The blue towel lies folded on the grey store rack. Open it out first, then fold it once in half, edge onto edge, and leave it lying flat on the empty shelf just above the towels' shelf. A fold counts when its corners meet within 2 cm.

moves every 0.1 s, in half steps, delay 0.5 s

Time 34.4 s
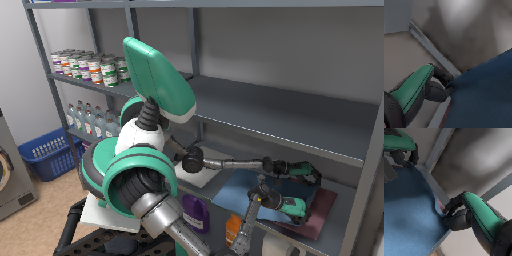C528 R586706436532595504595469495003t515539623i523557625m506556625r489543556l478542551e507667360 L620706485564577495425563520000t516459623i524443625m507445624r490457556l478458551e489680505

R477438459501500466500e470484452 L428432468497510510500e474504541
R475444448499502466500e466480449 L420438461496510512500
R472450440498504467500e463476447 L415444456499508510500
R468460435496504467500e461474448 L411454454499508506500
R468468435492506467500e460474452 L410464452500506502500
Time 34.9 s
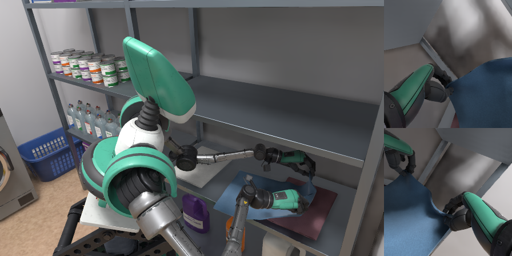C528 R584690432560580506580440498002t515540623i523557625m506556625r489543556l478542551e503665352 L609688481563576484427565521000t517459623i524443625m507445624r490457556l478458551e482683513

R468476437491508464500e463476461 L412474450498506498500
R468482439493508465500 L416478448497506492500
R468488439493508465500 L416484446493506489500
R468490439493508465500 L415488442492506485500
R470490437495510465500 L413490438490508483500e422518483
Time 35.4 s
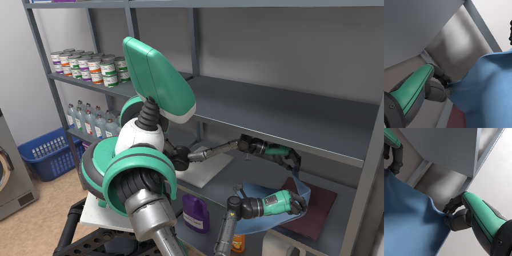C528 R577676418581559503559419499002t515540623i523557625m506557625r489543556l478542551e494660338 L588674471557580479424560525000t518459623i524443625m506447623r490457556l478458551e474686518

R472490438498510469500 L414492434490510481500e420512491
R478492441499510476500 L416494434490512481500
R483490445500510482500 L422492435488516482500
R486490452500510488500 L431492440488516486500
R491490460501510494500 L444494450489516488500
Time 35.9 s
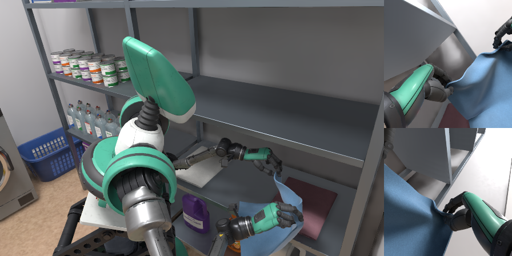C528 R568670400596528493528404502002t515541622i523558625m506557625r489543556l478542551e483653329 L564669455564571472433570525000t518458623i524443625m506447623r490457556l478458551e453693513

R494490471500508500500 L457496460491514493500i498509497
R497492477500506502500 L468496469495512495500
R500494486500504502500 L479496479496510497500
R501496492 L487498490t499487495
R500498498 L496500497
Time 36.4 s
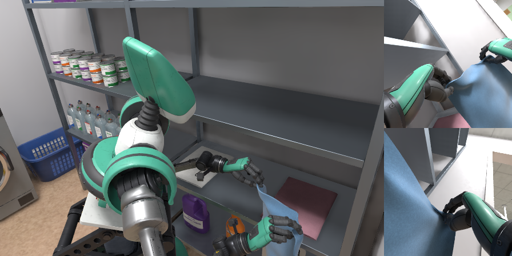C528 R564667387598514486514401501002t514541622i524558625m506557625r489543556l478542551e480649325 L547667440570559459446581525000t518458623i524443625m506447623r490457556l478458551e439693511

hold
hold
hold
R500496500 L500496502
R500488500e498492502 L500488502500500498500e498490500
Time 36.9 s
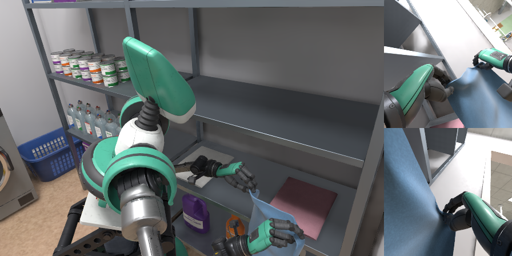C528 R564666383597515482515401500002t514541622i524558625m506557625r489543556l478542551e478645324 L541666434568555451451583526000t518458623i524443626m506447623r490457556l478458551e435693512

R500478500500500498500e492486503 L498478500e496478499
R498468500e485480504 L498468500e496466499
R498464500e483474506 L498464500e496458501
R498456500e481466506 L498458502e496450501
R500450500e481462506 L498452502500500500500e496446501
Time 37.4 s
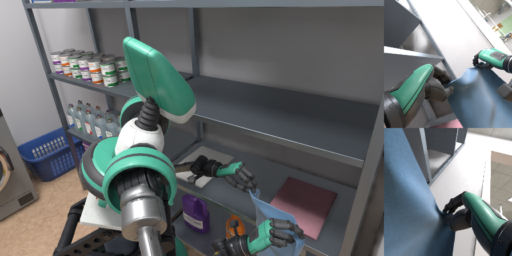C528 R564665383597515482515401500002t514541622i524558625m506557625r489543556l478542551e478645324 L541666434568555451451583526000t518458623i524443626m506447623r490457556l478458551e435693512

R498446500e481460504 L498446500e500446502
R498448500500500500500e483460506 L500448500e500446502
R500452500e485462506 L500452500e498446502
R500456500e485464508 L500456502500500500500e494446501
R500456500e485464506 L498458500e494446501
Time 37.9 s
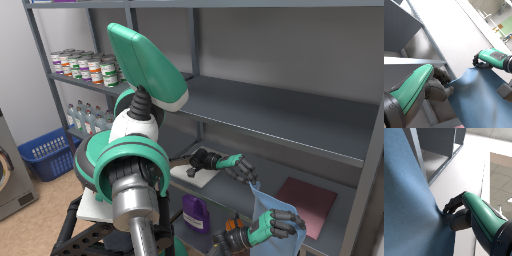C528 R563655383597514483514401500002t514541622i524558625m506557625r489543556l478542551e475639324 L541656434569554451452584526000t518458623i524443626m506447623r490457556l478458551e435684512

R500456500e487464506 L498456500e496448503
R500456500e487464506 L500456500e498450502
R500458500e487464506 L500458502e496450501
R500460498e487464506 L500460502e496450501
R500460500e487464506 L500458502e498450502
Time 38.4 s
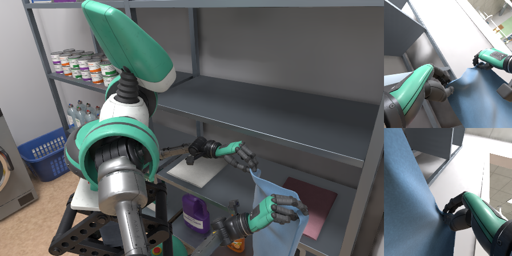C528 R563642383598514482514401500002t514541622i524558625m506557625r489543556l478542551e470629326 L541643434569554451452584526000t518458623i524443626m506447623r490457556l478458551e434670512

R500458500e489464507 L500458500e498450502
R500456500e489462507 L500456500e498450502
R500458500e489464507 L498456500e496450501
R500458500e489464507 L498458502e496450501
R498458500e489464507 L500458502e498452502
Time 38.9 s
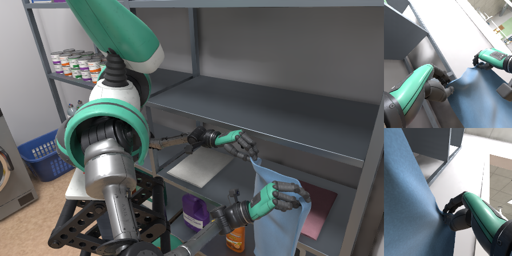C528 R563630383598514483514401500002t514541622i524558625m506557625r489543556l478542551e466617328 L541630434569554451452584526000t518458623i524443626m506447623r490457556l478458551e433654512

R498458500e489464507 L500458500e498452502
R500458500e489464507 L500458500e498452500
R500456500e489464507 L500456500e498452500
R500458500e491464507 L500458502e498452502
R500460500e491464507 L500458502e498452502
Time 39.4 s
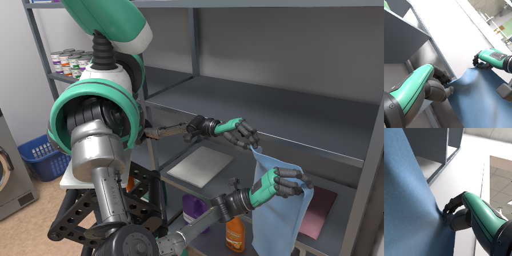C528 R563620383598514482514401500002t514541622i524558625m506557625r489543556l478542551e464610329 L540621434569554451452584526000t518458623i524443626m506447623r490457556l478458551e433644513

R500458500e489464505 L500456500e498452502
R500456500e489464505 L500456500e498452500
R500456500e491464505 L500458500e498452500
R500458500e491464507 L500458502e498454502
R500460500500500502500e491464507 L498458500e498454502
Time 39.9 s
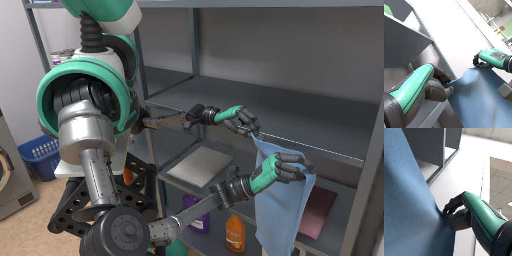C528 R563608383598514483514401500002t514541622i524558625m506557625r489543556l478542551e460598331 L541609434569554451452584526000t518458623i524443626m506447623r490457556l478458551e432629513

R500460500e491464507 L498458500500500502500e498454500
R500458500e489466507 L500458500e498454500
R500460500e489468509 L500462502e498454500
R500466498e491470509 L500468502e496454501
R500476500e490474511 L500474502e496460501
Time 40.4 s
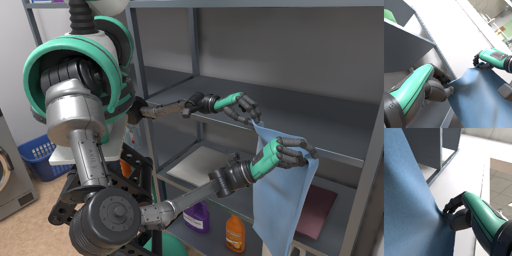C528 R563598383598514483514401500002t514541622i524558625m506557625r489543556l478542551e458591332 L541598434569554451452584526000t518458623i524443626m506447623r490457556l478458551e432619512

R500482500e493486509 L500482500e496472499
Re493498507 Le498488500
hold
R502498500
hold
